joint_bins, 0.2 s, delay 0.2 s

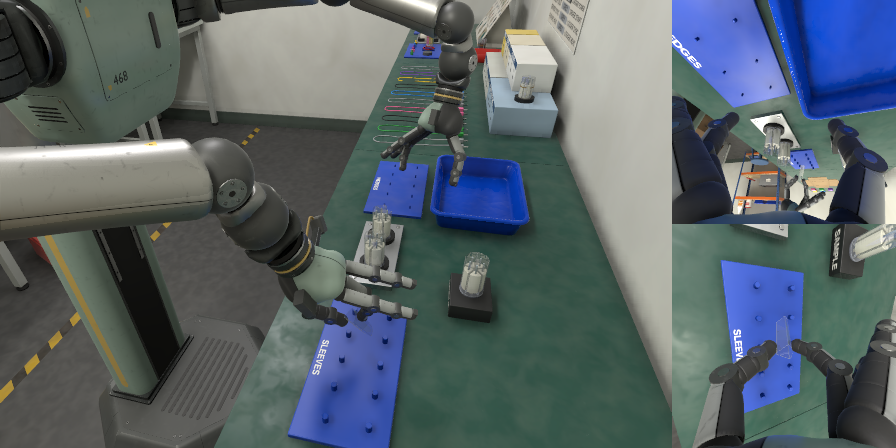R joints 87 63 -101 114 -50 -15 128, 564 -239 91, 41 26 -88, 89 8 44, 15, tips 0 -17 145, 23 99 133, 0 15 147, -23 95 135. L joints 96 25 -115 54 -71 39 -81, 643 201 106, -15 -34 -93, 92 -39 0, 105, tips 0 62 145, 23 -102 129, 0 -61 147, -23 -102 129. Torso joints 727. Base. Camera 664 -664 568, -21 79 -58, 97 24 -3

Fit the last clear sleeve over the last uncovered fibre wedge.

134 115 128 118 112 136 128 1 128 128 128 128 128 128 128 128 128 128 128 128 128 128 128 128 128 128 128 214 128 128 128 128 128 128 128 128 128 128 128 128 128 128 128 128
